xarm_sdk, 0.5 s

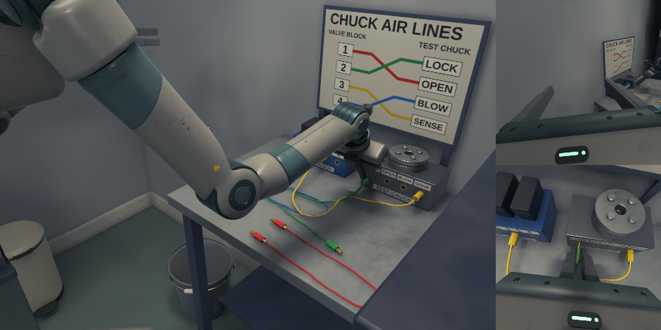R 747 -394 55, 55 0 -83, 1 -100 0, 14. L 590 320 365, 84 -54 -7, -54 -84 -2, 128. Base. Camera -136 -795 629, 62 61 -50, 69 -72 -2
right.set_servo_cartesian([746.6, -393.9, 54.8, 179.9, -33.5, 0.4])
right.set_gripper_position(91)
left.set_servo_cartesian([590.0, 320.5, 365.0, -165.8, -85.8, -47.0])
left.set_gripper_position(850)
base.move(0.0, 0.0, 0.0)

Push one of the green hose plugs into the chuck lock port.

right.set_servo_cartesian([750.8, -393.3, 59.7, 179.9, -35.3, 0.5])
right.set_gripper_position(0)
left.set_servo_cartesian([589.4, 320.6, 365.1, -165.7, -85.9, -47.1])
base.move(0.3, 0.0, 0.0)
